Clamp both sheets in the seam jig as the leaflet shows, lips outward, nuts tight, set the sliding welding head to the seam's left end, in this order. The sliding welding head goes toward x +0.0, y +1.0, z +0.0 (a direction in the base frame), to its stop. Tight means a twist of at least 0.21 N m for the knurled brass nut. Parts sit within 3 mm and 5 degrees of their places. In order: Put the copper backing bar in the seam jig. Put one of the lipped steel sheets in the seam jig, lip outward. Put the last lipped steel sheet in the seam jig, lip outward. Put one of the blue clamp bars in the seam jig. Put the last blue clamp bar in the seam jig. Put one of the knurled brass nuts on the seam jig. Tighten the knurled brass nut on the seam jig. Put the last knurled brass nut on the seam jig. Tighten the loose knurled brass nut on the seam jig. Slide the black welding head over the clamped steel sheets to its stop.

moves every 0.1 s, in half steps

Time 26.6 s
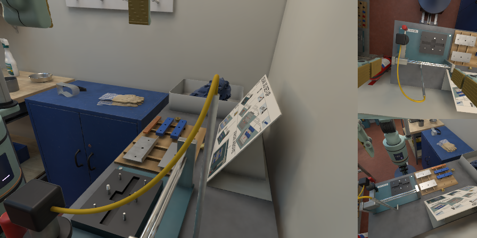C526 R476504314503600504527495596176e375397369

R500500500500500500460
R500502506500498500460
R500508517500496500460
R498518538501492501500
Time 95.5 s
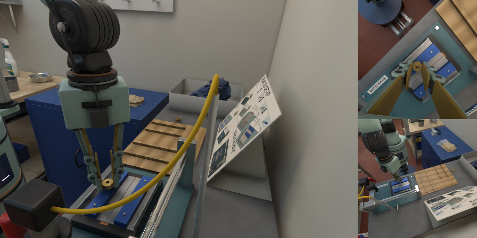C526 R459591348506600499594495533025e397408370

R497504503501580501500
R497504503501580501500
R497504503500578500500
R497502503501578501500
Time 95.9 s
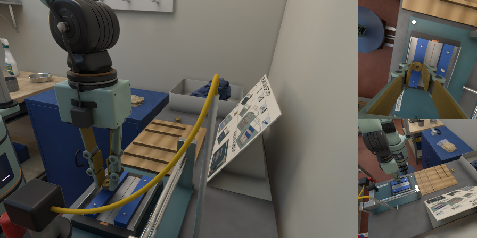C526 R460591349505600496596494474025e397408371

R500502503501580501500
R499502504501580501500
R499502501500580500500
R499502501501578499500
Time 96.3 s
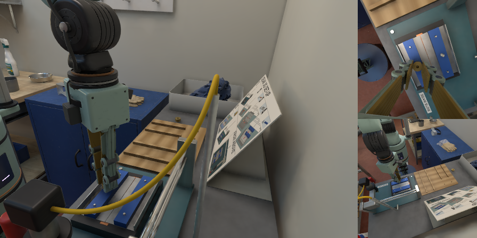C526 R461591349501600494564495424025e398408371

R500502503501580499500
R500504503500580500500
R500504503501578501500
R500504503503578500500
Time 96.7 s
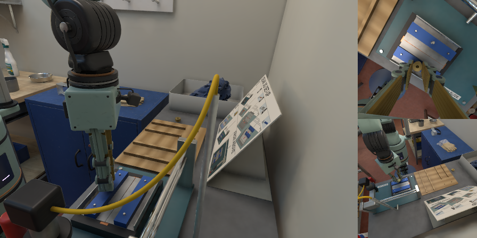C526 R462591349498600495510495401025e398408371

R500504503501574499500
R500504503500546500500
hold
hold
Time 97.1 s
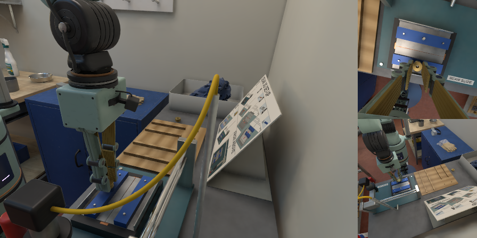C526 R462591348497600495482495402025e398408371

hold
R501504501500500500514
R501504501500500500509
hold
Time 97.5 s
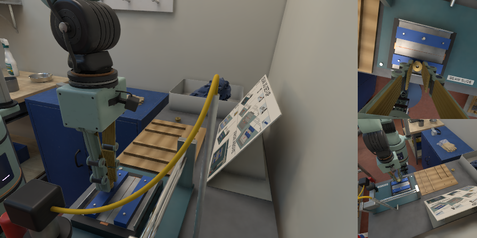C526 R462591348497600495481495402025e398408371

hold
hold
hold
hold
hold
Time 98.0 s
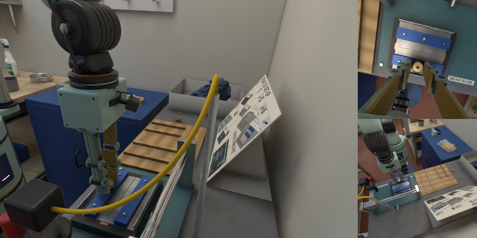C526 R462591349497600495482495402034e398408371

R500500500500480500500
R500498500500448500500
R499498499500426500500
R499498499500420500500
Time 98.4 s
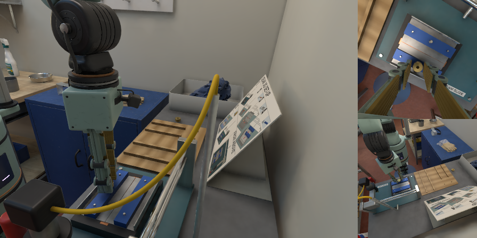C526 R462591349499600494515495401034e398408371

R500498500500420500500
R500498500500420500500
R500498500500420500500
R500500500501420501500
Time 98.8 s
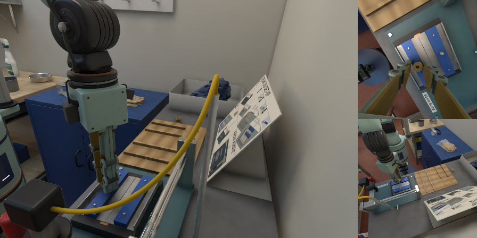C526 R461591349502600495569495428034e397408371

R500500500501420501500
R500502500500420500500
R500502500500420500500
R501500501500422500500
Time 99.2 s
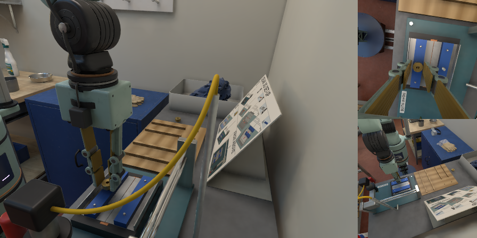C526 R460591349504600497598495480034e398408371

R501500499500420500500
R501500499500420500500
R500500500500420500500
R499500501500420500500
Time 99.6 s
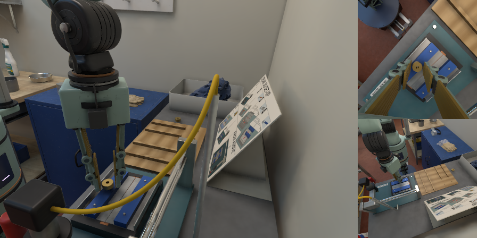C526 R459591348505600500592495540034e398408371

R499500501500420500500
R500500500500420500500
R500500500500420500500
R500500500500422500500
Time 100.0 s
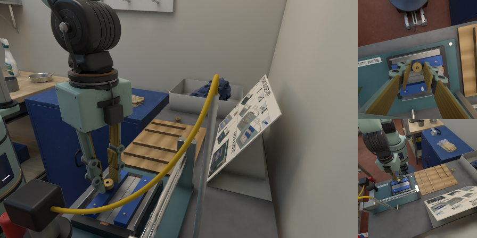C526 R459591348504600503552495585034e398408371

R500500500500420500500
R500500500500420500500
R500500500500420500500
R501500499500420500500
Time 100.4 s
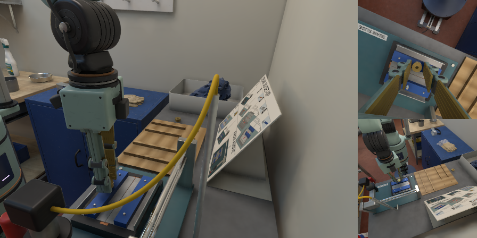C526 R459591347502600505493495600034e398408371

R500500500500422500500
R500500500500422500500
R500500500500420500500
R500500500500420500500
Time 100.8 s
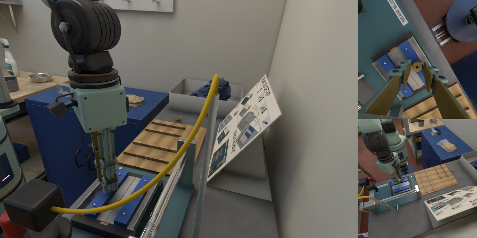C526 R460591346499600505438495578034e398408371

R500500500500420500500
R500500500500420500500
R499500499500420500500
R499500499500420500500
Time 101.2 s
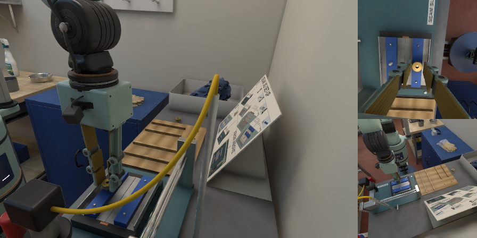C526 R461591346496600503404495528034e398408371

R500500500500422500500
R500500500500420500500
R500500500500420500500
R500500500500420500500
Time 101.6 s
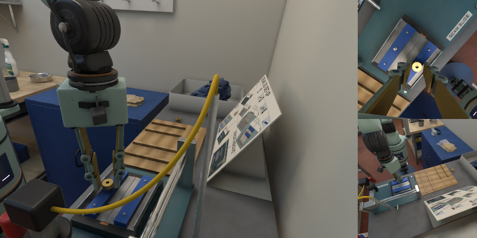C526 R462591346494600500405495468034e398408371

R500500500500440500500
R500500500500472500500
hold
R500500500500500500500
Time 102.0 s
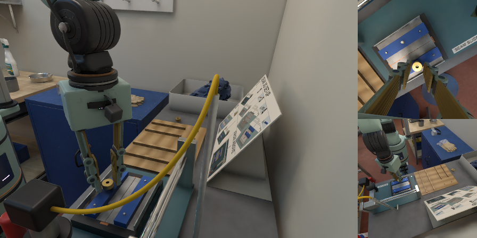C526 R462591347494600499418495443034e398408371

hold
hold
R500500500500500500466
hold
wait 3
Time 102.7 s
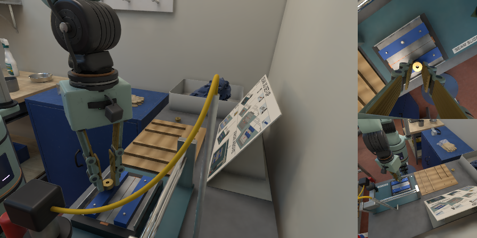C526 R462591347495600499418495443025e398408371

hold
R499500499500518500500
R499500499500552500500
R499500499500574500500
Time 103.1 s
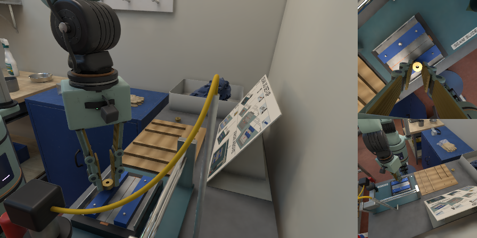C526 R462591347495600500409495458025e398408371

R500500500500580500500
R500500500500580500500
R499500499500580500500
R499500499500582500500
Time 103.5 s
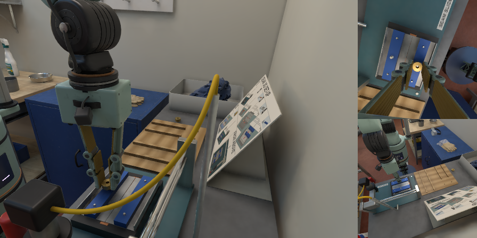C526 R461591346495600503402495518025e398408371

R497498500500582500500
R497498500500580500500
R497500500500580500500
R497500500500580500500
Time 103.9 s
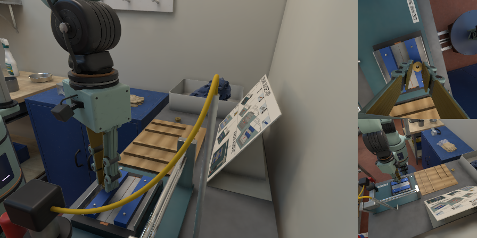C526 R460591346498600505430495571025e398408371

R497500500500580500500
R497502500500580500500
R497502500500580500500
R497502500500580500500
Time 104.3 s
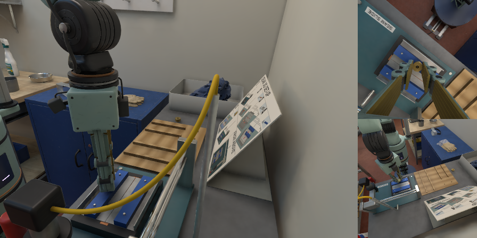C526 R459591346501600505483495598025e398408371

R497500500500580500500
R497500500500582500500
R499500501500582500500
R499500501500580500500
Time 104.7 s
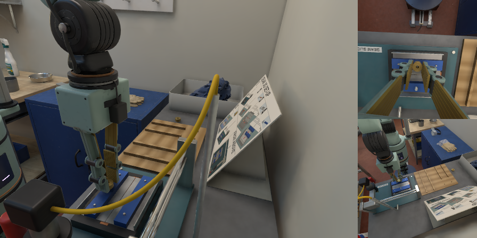C526 R459591347504600503543495590025e398408371

R497500500500580500500
R499500501500580500500
R499502501501580501500
R499502501501580501500
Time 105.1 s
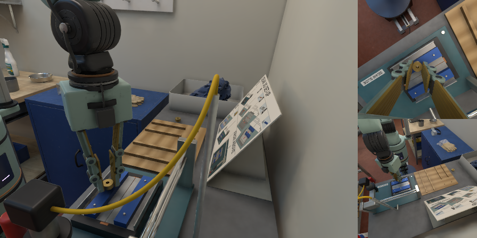C526 R459591348506600500587495550025e398408371

R499500501500580500500
R497500503500580500500
R500500503500580500500
R500500503503580500500
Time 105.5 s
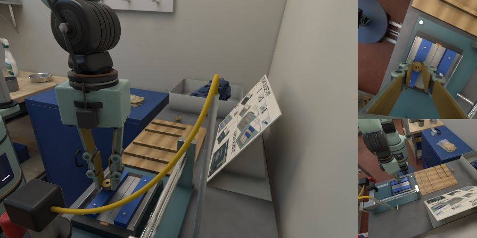C526 R460591349505600497599495491025e398408371

R499500501501580499500
R499500501501580499500
R499498501500580500500
R499498501500580500500
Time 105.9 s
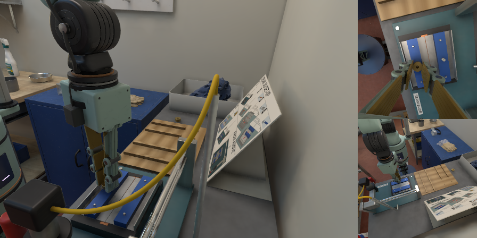C526 R461591349503600495576495435025e398408371

R500498503500580500500
R500498503500580500500
R499498501500578500500
R499498501500578500500
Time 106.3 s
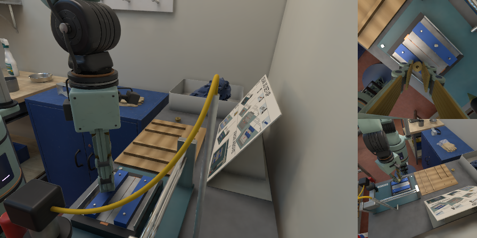C526 R462591349499600494525495403025e398408371

R500498503501580499500
R500498503500562500500
R500498503500530500500
hold
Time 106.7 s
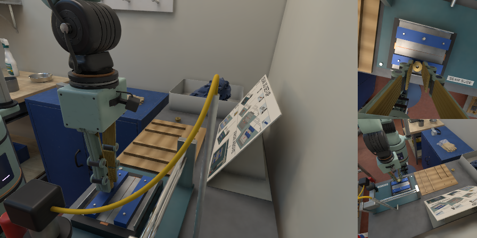C526 R462591348497600495482494402025e398408371

hold
R499498501501498501514
R499498501501498499509
hold
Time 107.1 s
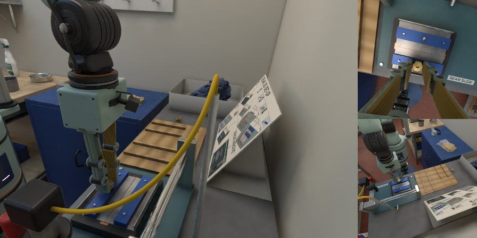C526 R462591348497600495482495402035e398408371

R500498500500498500500
R503500500501494501500
R501502501500466500500
R500502500500436500500
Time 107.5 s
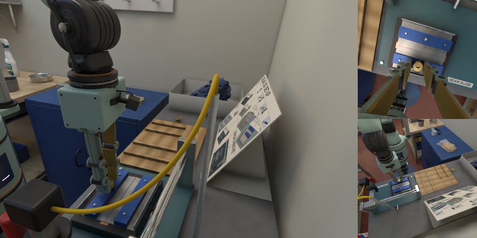C526 R462591349498600495492495400034e398408371

R500500500500422500500
R500500497500420500500
R501502499500420500500
R501502499500420500500
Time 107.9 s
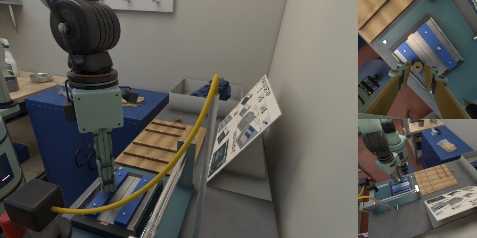C526 R461591349501600495550495414034e398408370

R501502501500420500500
R499500501500420500500
R499500501500420500500
R500500500500420500500
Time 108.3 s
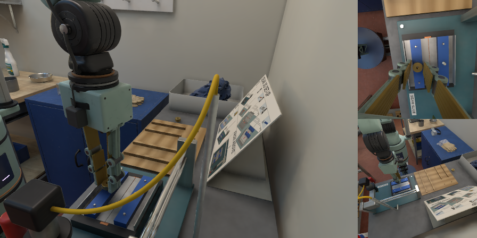C526 R460591350504600496591495458034e398408371

R501500499500420500500
R501500499500420500500
R499498499500420500500
R500498500500420500500
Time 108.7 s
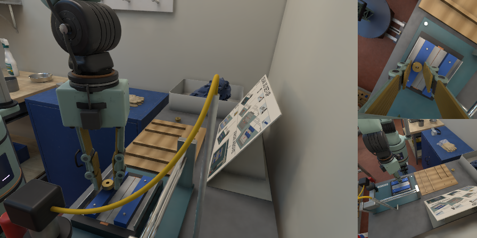C526 R459591349505600499598495518034e398408370

R500500500500420500500
R500500500500420500500
R499500499500422500500
R499500499500420500500
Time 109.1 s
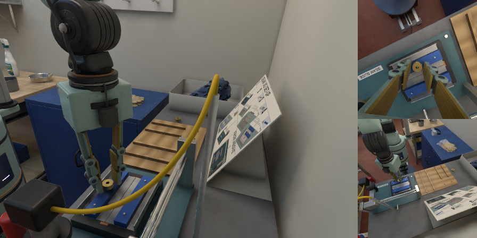C526 R459591348505600502570495571034e398408370

R500500500500420500500
R500500500500420500500
R500500500500420500500
R500502500500420500500
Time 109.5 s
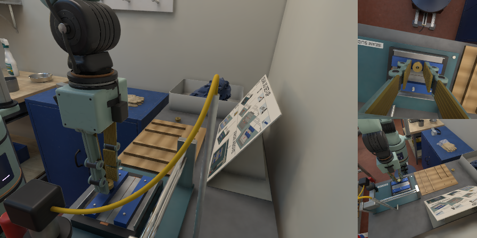C526 R459591347503600505516495599034e398408370

R501500501500422500500
R501500501500420500500
R500500500500420500500
R500500500500422500500
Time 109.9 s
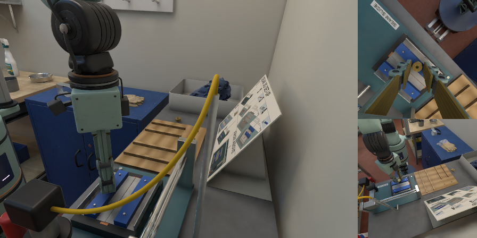C526 R460591346500600506457495590034e398408370

R500498500500422500500
R501498501500420500500
R499500501500420500500
R499500501500420500500
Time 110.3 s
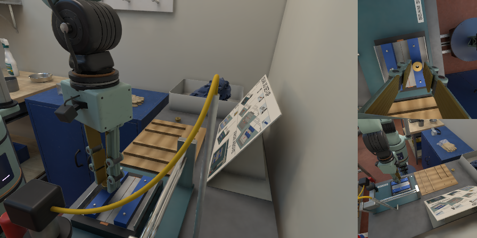C526 R461591346496600505413495550034e398408371

R500500500500420500500
R500500500500420500500
R500502500500420500500
R499500501501420499500
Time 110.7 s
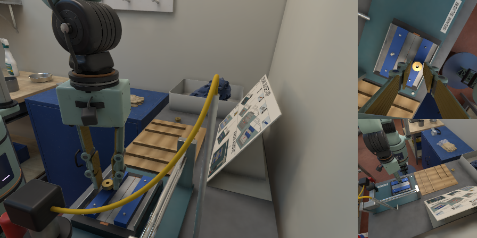C526 R462591346494600502401495490034e398408371

R500500500501420499500
R500500500500426500500
R500500500500454500500
hold
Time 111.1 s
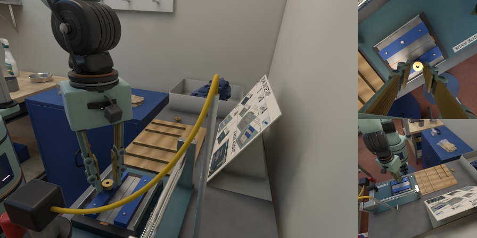C526 R462591347494600499418495443034e398408371

hold
hold
R501500499500500500466
R503500497
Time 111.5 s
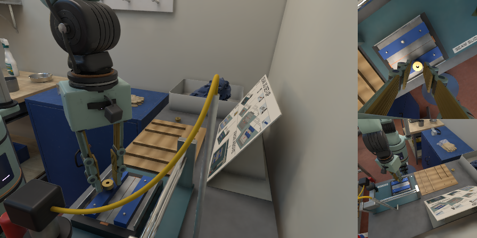C526 R462591347495600499418495443033e398408371

hold
R501500499
hold
R501500499500506500500
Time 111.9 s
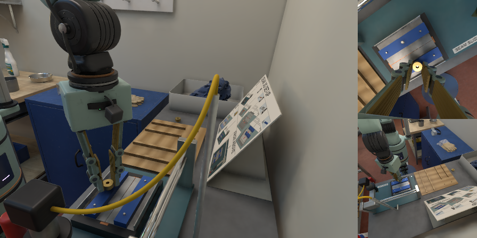C526 R462591347494600499418495443025e398408370

R501500499500534500500
R503500497500566500500
R501500496500580500500
R501500496499580501500
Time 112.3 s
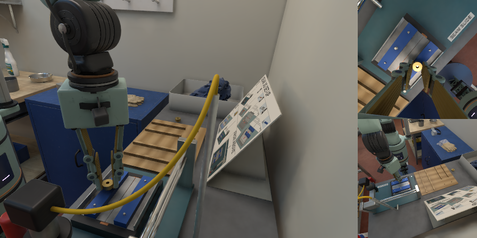C526 R462591346494600502402495480025e398408370

R501500496497580500500
R500500497497582500500
R500500497500582500500
R500500497500580500500
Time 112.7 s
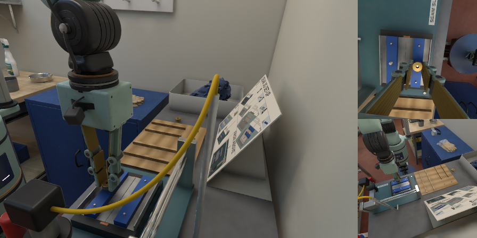C526 R461591346496600505408495539025e398408370

R500500497500582500500
R501502496499582501500
R500502497499582501500
R500502497497580500500
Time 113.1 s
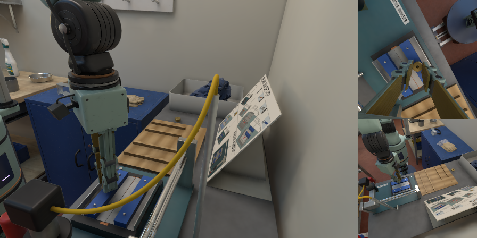C526 R460591346499600506448494585025e398408370

R500502497500580500500
R500502497500582500500
R499502499500582500500
R499502499499582501500
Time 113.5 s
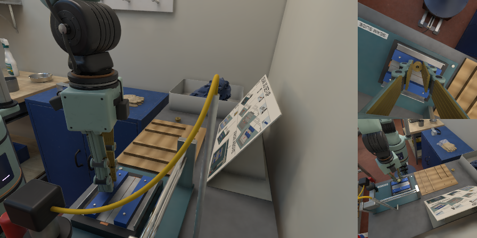C526 R459591347503600506506494600025e398408370

R499502499499582501500
R499502499500580500500
R499502499500580500500
R499502499499580501500
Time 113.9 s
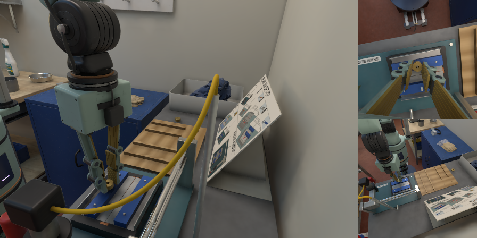C526 R459591347505600503562494578025e398408370

R500502500499580501500
R500502500500580500500
R500500500500580500500
R499500499500580500500
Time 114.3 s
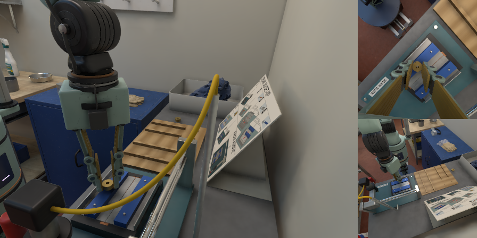C526 R459591348506600499596495528025e398408370

R499500499500580500500
R500500500500580500500
R500500500500580500500
R500500500500580500500
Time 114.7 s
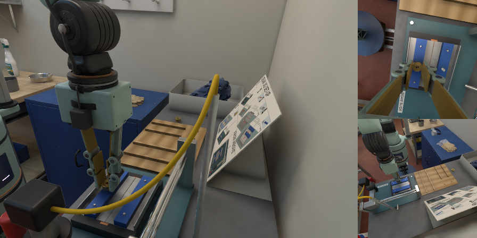C526 R460591349504600496595495468025e398408370

R503500500500580500500
R503500500500580500500
R503500500500580500500
R503500500500580500500
